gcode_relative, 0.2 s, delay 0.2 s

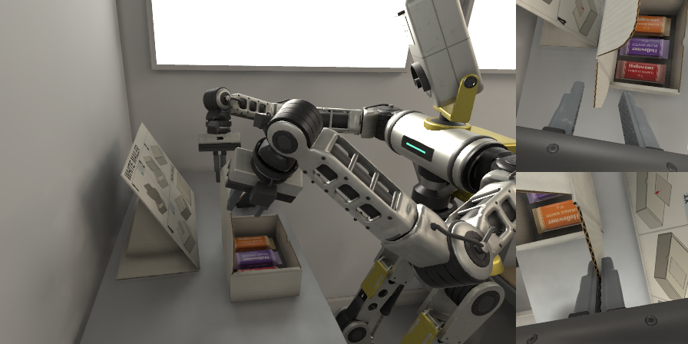R 579 -153 172, 1 31 -95, 100 -4 0, 2. L 573 170 259, 20 -53 -82, -95 9 -29, 40. Base. Camera 677 694 551, -21 -90 -39, -98 22 3

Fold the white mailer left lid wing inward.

T1 G91 G1 X0.0 Y0.0 Z0.0 A0.0 B0.0 C0.0 S0.0
T2 G91 G1 X8.4 Y7.6 Z-11.9 A4.8 B5.5 C1.9 S40.2
